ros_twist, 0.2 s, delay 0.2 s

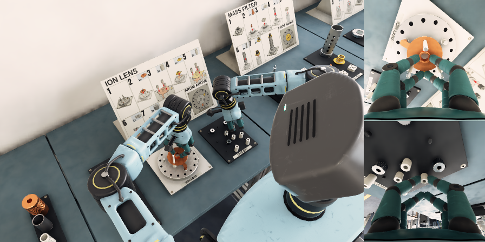R 457 -281 30, -20 -28 -94, 82 -58 0, 8, tips 19 -12 131, 19 12 130, -19 6 128, -19 -6 128. L 477 -15 71, -1 2 -100, 86 51 0, 16, tips 18 16 131, 19 -16 131, -19 -6 128, -19 6 128. Base. Camera 11 264 892, 54 -34 -77, -57 -82 -4

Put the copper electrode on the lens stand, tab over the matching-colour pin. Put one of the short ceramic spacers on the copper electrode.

right_twist: {linear: {x: 0.000, y: 0.000, z: 0.000}, angular: {x: 0.00, y: 0.00, z: 0.00}}
right_gripper: {position: 0.000}
right_thumb: {thumb_x: 0.000, thumb_y: 0.000, thumb_z: 0.000}
right_index: {index_x: 0.000, index_y: 0.000, index_z: 0.000}
right_middle: {middle_x: 0.000, middle_y: 0.000, middle_z: 0.000}
right_ring: {ring_x: 0.000, ring_y: 0.000, ring_z: 0.000}
left_twist: {linear: {x: 0.000, y: 0.000, z: 0.000}, angular: {x: 0.00, y: 0.00, z: 0.00}}
left_gripper: {position: 0.001}
left_thumb: {thumb_x: 0.000, thumb_y: 0.020, thumb_z: 0.004}
left_index: {index_x: 0.000, index_y: -0.031, index_z: 0.014}
left_middle: {middle_x: 0.000, middle_y: 0.000, middle_z: 0.000}
left_ring: {ring_x: 0.000, ring_y: 0.000, ring_z: 0.000}
cmd_vel: {linear: {x: 0.000, y: 0.000}, angular: {z: 0.00}}
